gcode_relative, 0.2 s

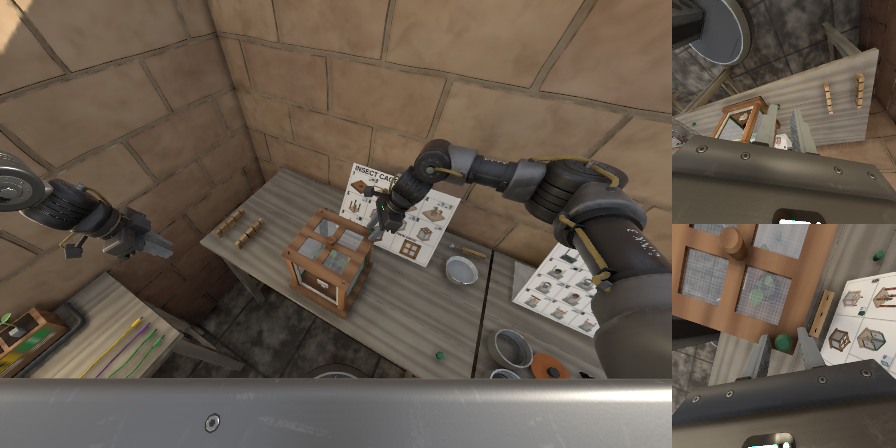R 545 -113 257, 0 38 -93, 100 1 0, 38. L 435 445 329, 13 -29 -95, 91 42 0, 20. Base. Head 0 52. Camera 126 0 829, 62 0 -79, 0 -100 0

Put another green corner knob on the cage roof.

T1 G91 G1 X-1.7 Y-4.8 Z12.8
